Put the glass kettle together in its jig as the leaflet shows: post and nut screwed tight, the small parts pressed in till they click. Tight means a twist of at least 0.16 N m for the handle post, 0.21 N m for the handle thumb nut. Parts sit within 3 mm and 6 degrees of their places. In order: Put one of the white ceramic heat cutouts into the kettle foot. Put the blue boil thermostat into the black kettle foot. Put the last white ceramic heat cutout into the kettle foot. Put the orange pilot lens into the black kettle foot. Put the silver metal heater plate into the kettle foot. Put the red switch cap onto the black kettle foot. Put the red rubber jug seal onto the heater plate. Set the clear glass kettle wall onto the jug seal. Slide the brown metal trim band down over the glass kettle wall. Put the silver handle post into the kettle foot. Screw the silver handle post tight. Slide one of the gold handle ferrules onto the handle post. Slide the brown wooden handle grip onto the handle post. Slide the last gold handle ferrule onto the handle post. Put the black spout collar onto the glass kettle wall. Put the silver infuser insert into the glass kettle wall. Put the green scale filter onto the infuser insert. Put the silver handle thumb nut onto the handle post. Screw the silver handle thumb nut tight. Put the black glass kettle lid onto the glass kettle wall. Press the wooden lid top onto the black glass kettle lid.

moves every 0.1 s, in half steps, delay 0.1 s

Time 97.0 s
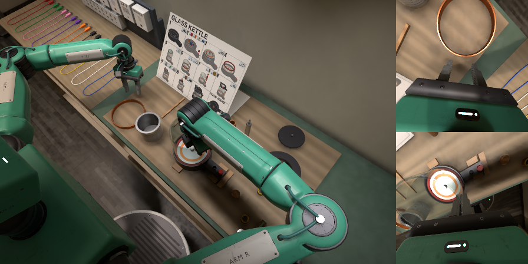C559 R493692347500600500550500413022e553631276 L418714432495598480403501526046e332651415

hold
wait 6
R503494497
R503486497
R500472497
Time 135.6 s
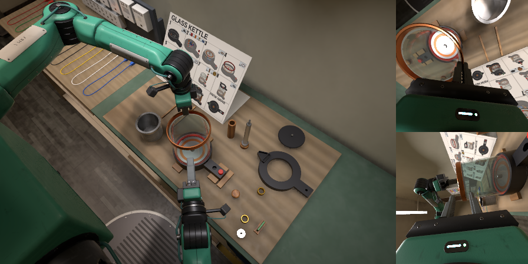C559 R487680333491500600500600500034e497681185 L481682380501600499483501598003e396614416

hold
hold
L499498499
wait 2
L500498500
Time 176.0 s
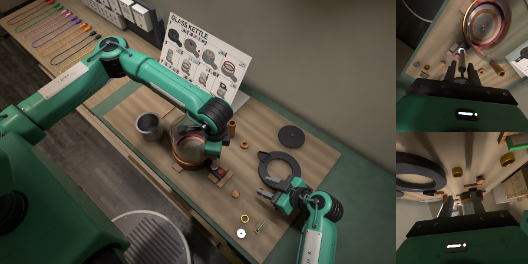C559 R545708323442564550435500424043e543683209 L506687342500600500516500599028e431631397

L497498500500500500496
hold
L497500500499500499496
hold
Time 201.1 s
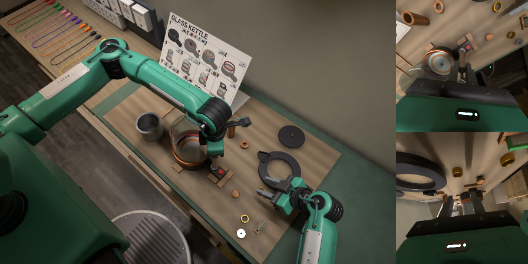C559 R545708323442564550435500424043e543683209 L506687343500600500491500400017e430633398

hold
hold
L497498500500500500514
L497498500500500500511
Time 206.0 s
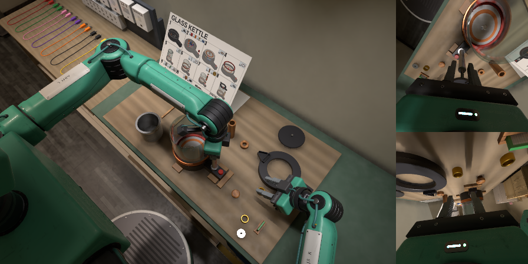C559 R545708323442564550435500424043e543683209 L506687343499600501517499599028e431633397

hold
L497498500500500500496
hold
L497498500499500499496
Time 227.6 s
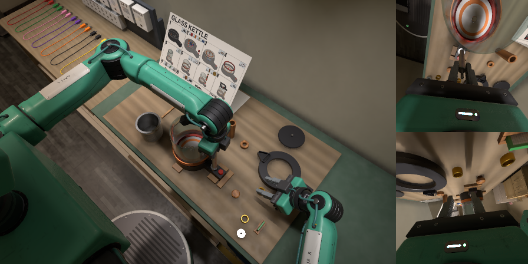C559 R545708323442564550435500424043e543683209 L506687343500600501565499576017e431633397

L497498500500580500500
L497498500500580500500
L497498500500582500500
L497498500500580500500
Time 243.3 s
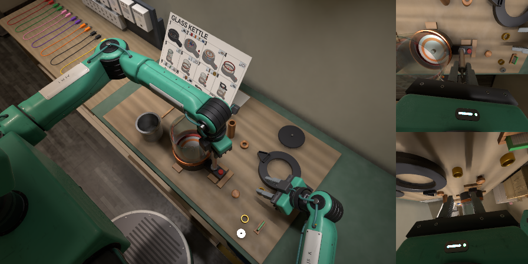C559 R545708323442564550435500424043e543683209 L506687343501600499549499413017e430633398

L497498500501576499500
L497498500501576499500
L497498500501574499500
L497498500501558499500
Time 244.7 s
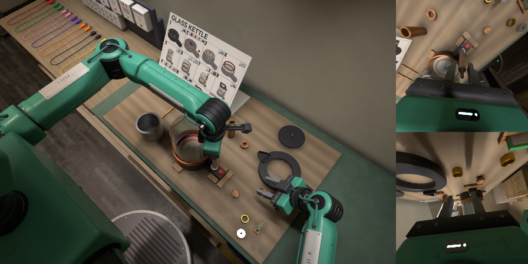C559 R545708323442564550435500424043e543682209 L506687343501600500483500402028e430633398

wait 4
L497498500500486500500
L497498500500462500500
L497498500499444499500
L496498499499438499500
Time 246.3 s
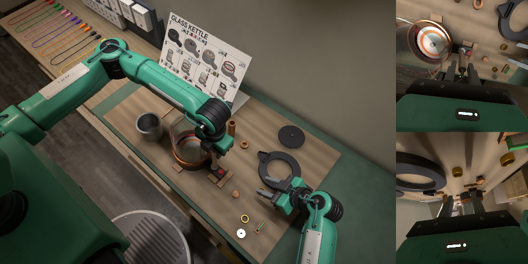C559 R545708323442564550435500424043e543683209 L506687343501600499584499446028e430633398

L497498500500438500500
L497498500500438500500
L497498500500438500500
L497498500499438499500
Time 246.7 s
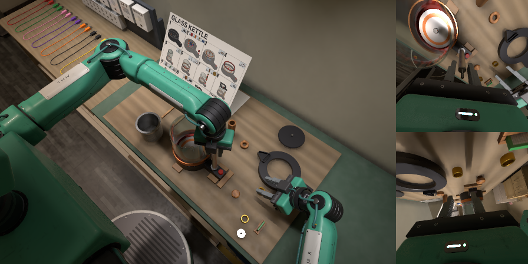C559 R545708323442564550435500424043e543683209 L506687343501600500599499489028e430633398

L499498499499438499500
L497498500500436500500
L497498500500438500500
L497498500499438499500
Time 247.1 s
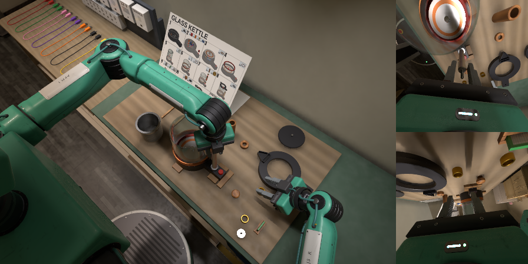C559 R545708323442564550435500424043e543682209 L506687343501600500594499535028e430633398

L497500500499438499500
L496500499500438500500
L497498497500438500500
L499496499500436500500
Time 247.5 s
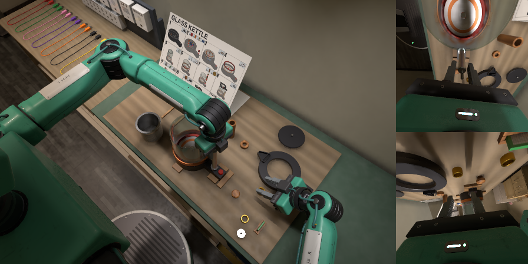C559 R545708323442564550435500424043e543683209 L506688342501600500568499573028e430634398

L497498500499438499500
L497498500499438499500
L496498502499438499500
L497498500500450500500
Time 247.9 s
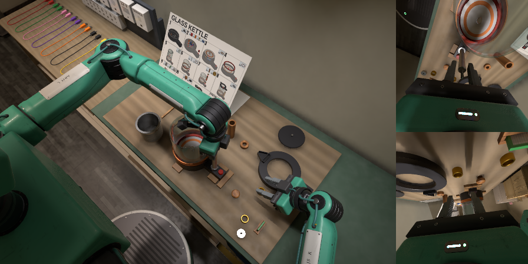C559 R545708323442564550435500424043e543682209 L506687343502600500528499596028e430634398

hold
L497498497500494500500
L497498500
hold
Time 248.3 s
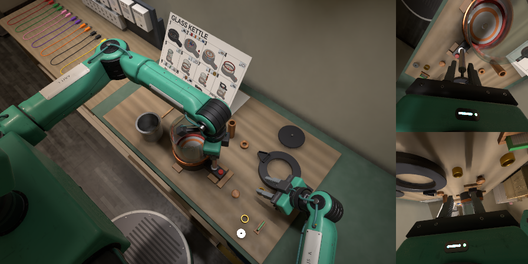C559 R545708323442564550435500424043e543683209 L506687343502600500517499599028e430634398

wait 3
L497498500500500500496
hold
L497498500500500500496
hold
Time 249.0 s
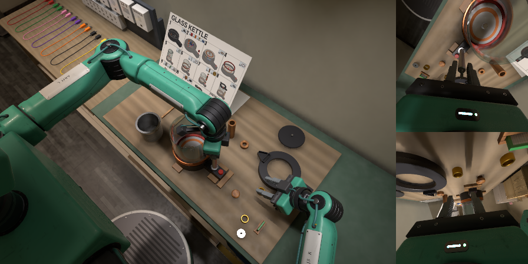C559 R545708323442564550435500424043e543683209 L506688343501600500517499599020e430634398

L496498499500502500496
hold
L497498500500500500496
hold
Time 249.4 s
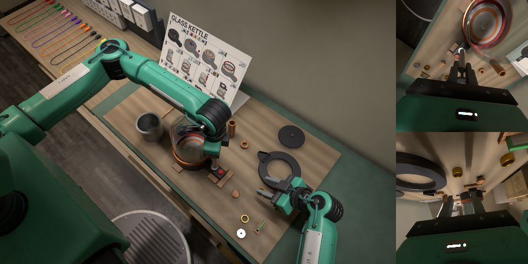C559 R545708323442564550435500424043e543683209 L506688343501600500517500598017e430634398

hold
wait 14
L497498500500518500500
L497498500500550500500
L497498500501572499500
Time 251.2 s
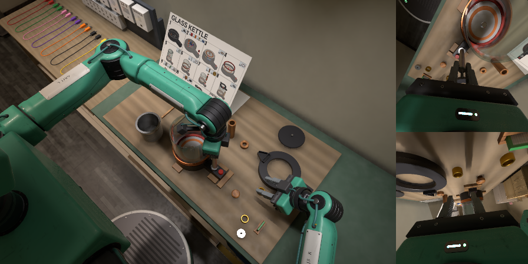C559 R545708323442564550435500424043e543683209 L506688343501600500534500594017e430634398

L497498500501580499500
L497498500501580499500
L497498500503580500500
L497498500503570500500
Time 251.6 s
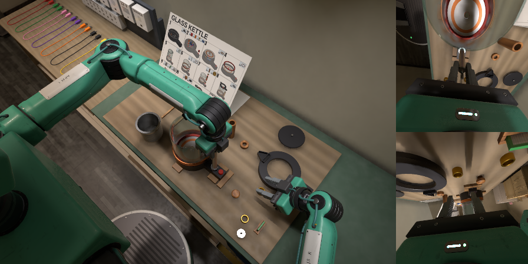C559 R545708323442564550435500424043e543683209 L506688343501600499580499560018e430634398

L497498500503550500500
L497498500501534499500
L497498500501528499500
L497498500501526499500
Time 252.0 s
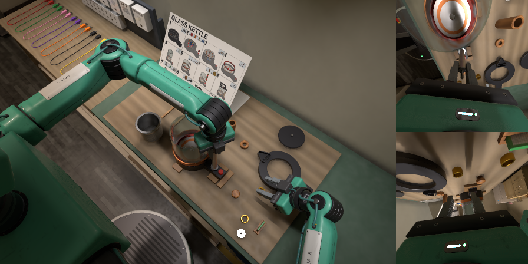C559 R545708323442564550435500424043e543683209 L506688343501600500594499534018e430634398

L497498500501526499500
L497498497501528499500
L497498497501528499500
L497498500501526499500
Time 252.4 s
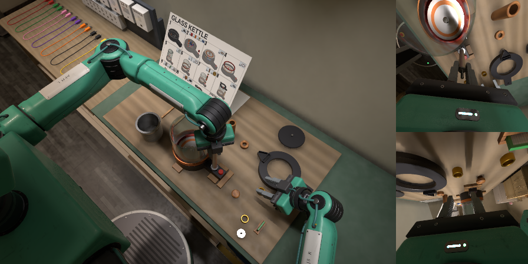C559 R545708323442564550435500424043e543682209 L506688342501600500599499514018e430633398

L497498500501538499500
L497498500501560499500
L497498500501576499500
L497498500501570499500
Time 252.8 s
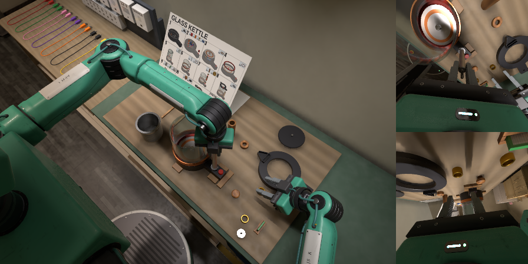C559 R545708323442564550435500424043e543682209 L506688343501600500597499475018e430633398

L497498500500550497500
L496498499500532497500
L497498500500526497500
L497498500500528500500
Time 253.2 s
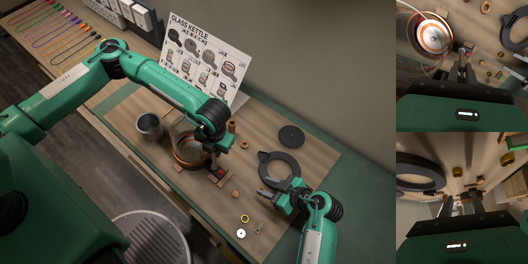C559 R545708323442564550435500424043e543682209 L506688342501600500585499448018e430633398

L497498500500528500500
L497498500501528499500
L497498500500526497500
L496498499499526499500
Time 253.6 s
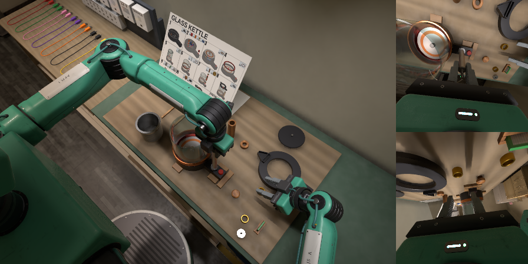C559 R545708323442564550435500424043e543682209 L506688343501600500573499432018e430633398

L497498500500490500500
L497498500
hold
hold
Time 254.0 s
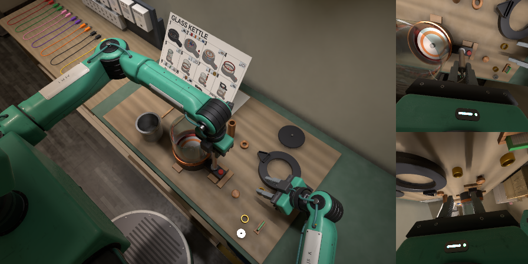C559 R545708323442564550435500424043e543683209 L506688343501600500576499435017e430633398

L497498500500500500500
L497498500500500500514
L497498500500500500511
hold
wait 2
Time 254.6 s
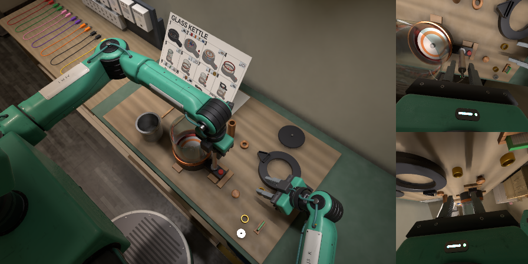C559 R545708323442564550435500424043e543683209 L506688343501600500576500435031e430633398

hold
hold
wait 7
L497498500500486500500
L497498500500462500500
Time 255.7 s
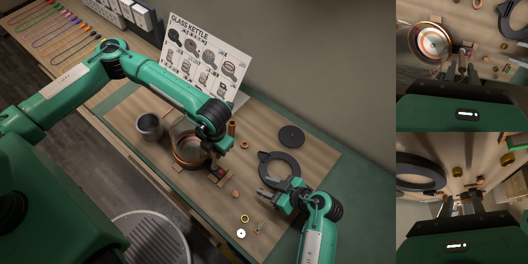C559 R545708323442564550435500424043e543683209 L506688343501600500577500436028e430633398

L497498500499444499500
L496498499499438499500
L496498499500436500500
L497498500500438500500
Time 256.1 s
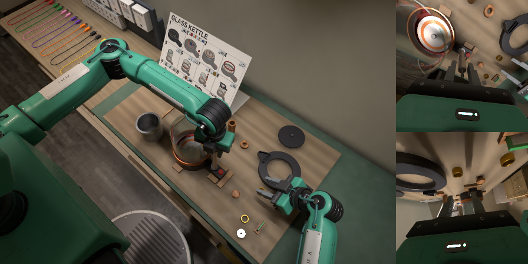C559 R545708323442564550435500424043e543683209 L506688343501600500596499471028e430633398

L499498499499452499500
L497498500499476499500
L497498500500494500500
hold
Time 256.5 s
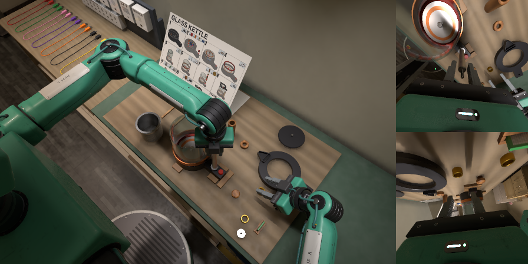C559 R545708323442564550435500424043e543683209 L506687343501600500600499499028e430633398

hold
hold
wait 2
L496498499500500500492
hold
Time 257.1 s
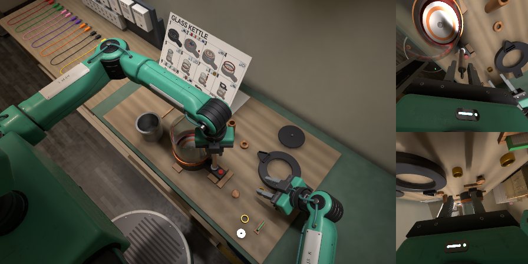C559 R545708323442564550435500424043e543682209 L506687343501600500600499499028e430633398

L497498500500500500492
hold
hold
L497498500500500500492
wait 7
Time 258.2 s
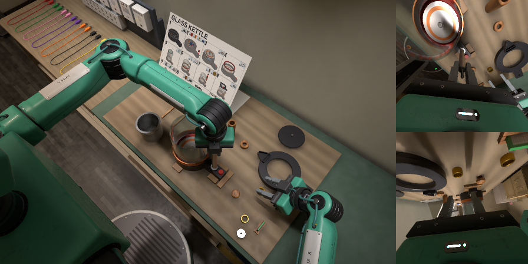C559 R545708323442564550435500424043e543683209 L506687342500600500600500499017e430633397

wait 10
L497498500501504499500
L497498500501514499500
L497498500500520500500
L497498500500520500500
L497498500501514499500
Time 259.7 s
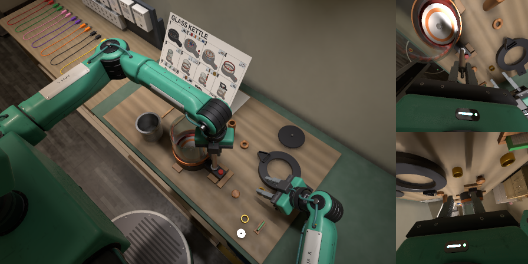C559 R545708323442564550435500424043e543683209 L506687342500600500599500490017e430633397

L497498500500510497500
L497498500499510499500
L497498500500510500500
L497498500501508499500
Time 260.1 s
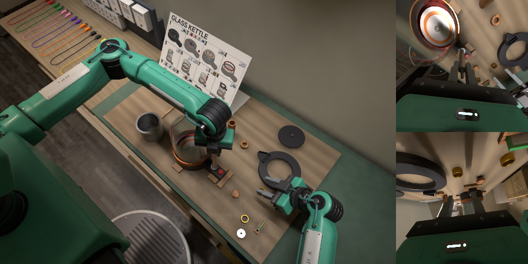C559 R545708323442564550435500424043e543683209 L506687343500600500598499482017e430633397

L497498500501508499500
L497498500501508499500
L496498499500508500500
L496498499499508499500
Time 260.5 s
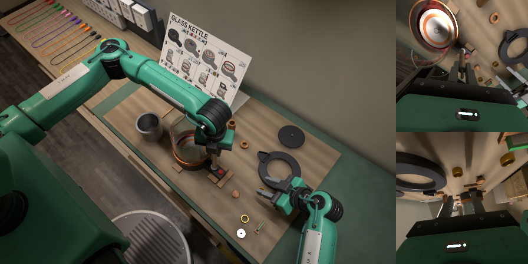C559 R545708323442564550435500424043e543683209 L506687343501600501597500477017e430633397

L496498499499508499500
L497498500500508500500
L497498500501508499500
L497498500501508499500
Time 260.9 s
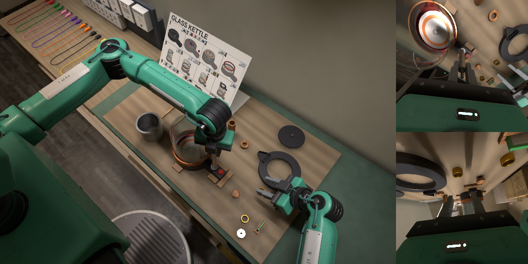C559 R545708323442564550435500424043e543682209 L506687343500600500596500472017e430633398

L497498500500508500500
L497498500499508499500
L497498500499510499500
L497498500501510499500
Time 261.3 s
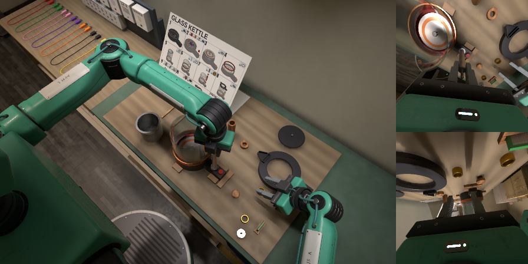C559 R545708323442564550435500424043e543682209 L506687343501600500594499467017e430633398

L497498500501508499500
L497498500500508500500
L497498500500508500500
L497498500501508499500
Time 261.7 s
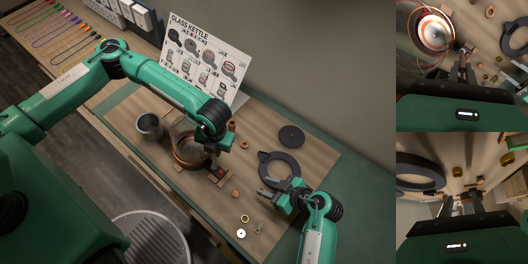C559 R545708323442564550435500424043e543683209 L506687343500600500592500462017e430633397

L497498500500510497500
L497498500499510499500
L497498500500508500500
L497498500501508499500
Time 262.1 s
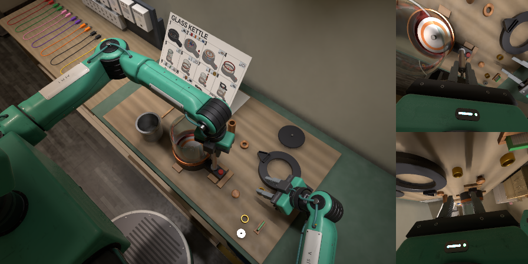C559 R545708323442564550435500424043e543683209 L506687343501600500590499457017e430633398

L497498500501508499500
L497498500500498500500
hold
hold
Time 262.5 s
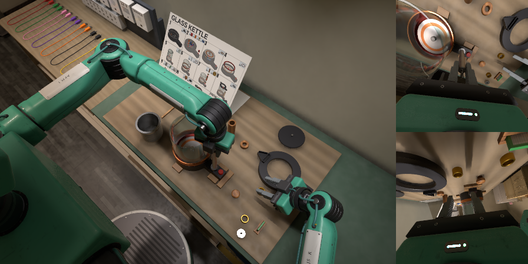C559 R545708323442564550435500424043e543683209 L506687343501600500590500456017e430633397

hold
hold
L497498500500500500515
L497498500500500500511
hold
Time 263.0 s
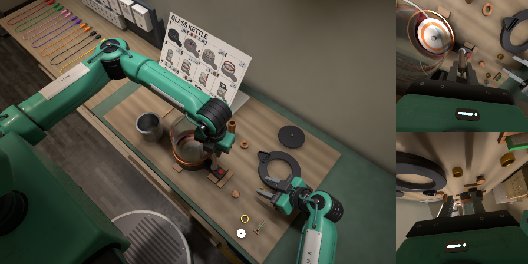C559 R545708323442564550435500424043e543683209 L506687343500600501590500455032e430633397

hold
hold
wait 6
L497498500500490500500
L496498499500474500500
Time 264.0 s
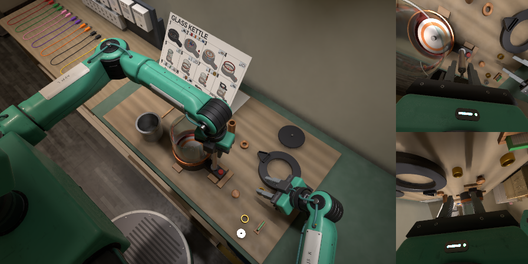C559 R545708323442564550435500424043e543682209 L506687343500600500591500458028e430633397

L496498499500464500500
L497498500499460499500
L499498499499460499500
L497498500500460500500
